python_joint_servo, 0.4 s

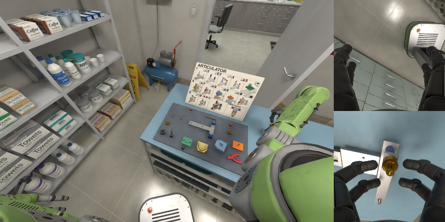R joints 59 50 8 50 128 133 91, 378 -722 80, -3 -6 -100, 94 -35 0, 39, tips 18 -25 131, 18 29 131, -18 24 130, -18 -24 130. L joints 65 -50 89 79 105 165 129, 202 461 87, 0 0 -100, 0 -100 0, 126, tips 18 74 147, 18 -74 147, -18 -74 147, -18 74 147. Torso joints 756. Base. Head -10 50. Camera 108 -15 698, 63 -11 -77, -17 -98 0
right.servo_j([1.033, 0.876, 0.132, 0.866, 2.232, 2.323, 1.596])
right.gripper.move(0.039)
right.move_thumb(0.018, -0.025, 0.131)
right.move_index(0.018, 0.029, 0.131)
right.move_middle(-0.018, 0.024, 0.130)
right.move_ring(-0.018, -0.024, 0.130)
left.servo_j([1.142, -0.868, 1.548, 1.383, 1.828, 2.880, 2.257])
left.gripper.move(0.126)
left.move_thumb(0.018, 0.074, 0.147)
left.move_index(0.018, -0.074, 0.147)
left.move_middle(-0.018, -0.074, 0.147)
left.move_ring(-0.018, 0.074, 0.147)
torso.move(0.756)
base.move(0.000, 0.000, 0.000)
head.move(-0.174, 0.877)

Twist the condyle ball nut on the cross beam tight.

right.servo_j([1.032, 0.879, 0.133, 0.859, 2.239, 2.315, 1.559])
right.gripper.move(0.035)
right.move_thumb(0.018, -0.026, 0.132)
right.move_index(0.018, 0.025, 0.131)
